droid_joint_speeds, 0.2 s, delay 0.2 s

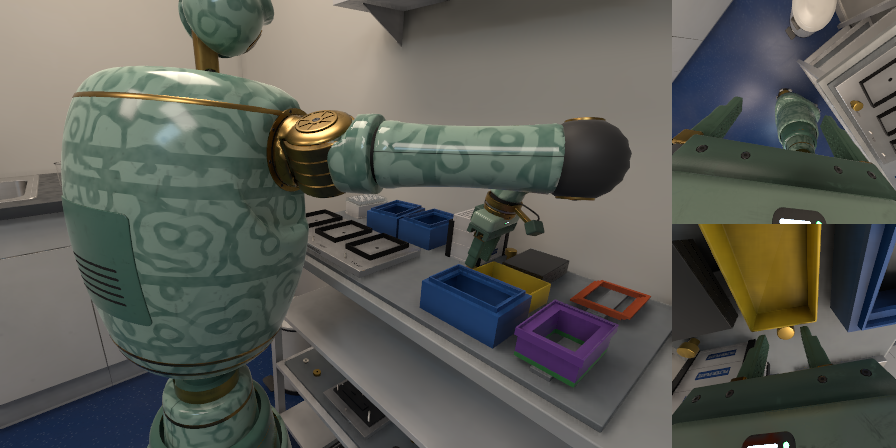R joints 124 83 -128 108 122 -79 153, 426 -413 68, 9 23 -97, -94 35 -1, 45. L joints 134 75 -110 123 147 -121 106, 380 345 219, 0 0 -100, 29 -96 0, 110. Torso joints 305. Base. Camera -361 -533 400, 80 50 -33, 53 -85 1

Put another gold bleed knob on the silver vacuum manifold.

[-0.15, -0.11, -0.03, -0.02, -0.11, 0.24, -0.04, 0.59, 0.00, 0.00, 0.00, 0.00, 0.00, 0.00, 0.00, 0.00, 0.000, 0.000, 0.000, 0.00]
